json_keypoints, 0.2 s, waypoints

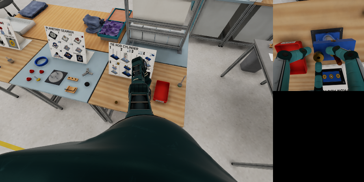R 546 57 958, 0 0 -100, 61 79 0, 41, tips 0 -29 152, 25 15 152, -25 14 152. Base. Camera 95 14 1720, 48 11 -87, 21 -98 0
{"arm": {"points": [545.7, 57.0, 1078.3, 526.9, 32.6, 958.3, 564.2, 81.3, 958.2], "thumb": [0.0, -29.0, 152.3], "index": [25.2, 14.6, 152.3], "middle": [-24.9, 14.4, 152.3]}, "base": [0.0, 0.0, 0.000]}

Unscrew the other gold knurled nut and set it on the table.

{"arm": {"points": [546.1, 57.5, 1078.5, 527.2, 32.5, 958.6, 564.7, 81.6, 958.4], "thumb": [0.0, -28.7, 152.7], "index": [25.7, 14.6, 152.4], "middle": [-25.5, 14.1, 152.3]}}
